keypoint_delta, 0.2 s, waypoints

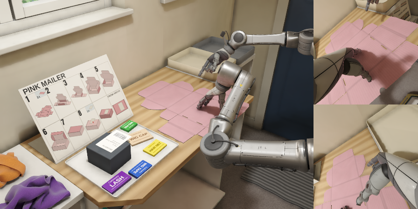R 256 693 1457, -52 50 -69, -39 58 71, 74, tips 9 -10 133, 16 112 134, 6 47 80, -11 43 71. L 286 762 1182, 25 95 -17, 60 -29 -75, 104, tips 15 -32 136, 28 -149 112, 2 -159 116, -18 -151 110. Base. Camera 1591, 0 52 85, 100 0 0

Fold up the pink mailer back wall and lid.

R499500500t500500500i500500500m500500500r500500500 L504505498496498505512497483t500500500i500499499m493509507r500500500 B500500500
